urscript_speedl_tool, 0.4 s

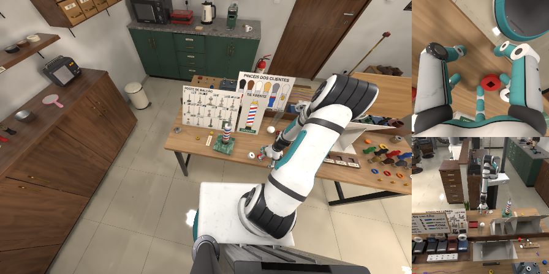R 425 872 388, 2 100 -1, -92 2 39, 90, tips 0 -53 146, 50 -16 146, 31 42 146, -31 43 146, -50 -16 147. Base. Camera 888, 0 84 54, 100 0 0

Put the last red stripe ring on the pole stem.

speedl(in_tool([0.000, 0.010, 0.001, 0.00, 0.00, 0.00]), a=5)
rq_move(157)
set_thumb([0.000, 0.026, -0.005])
set_index([-0.037, 0.013, -0.008])
set_middle([-0.023, -0.031, -0.008])
set_ring([0.023, -0.033, -0.008])
set_little([0.038, 0.013, -0.008])
set_base([0.000, 0.000, 0.000])
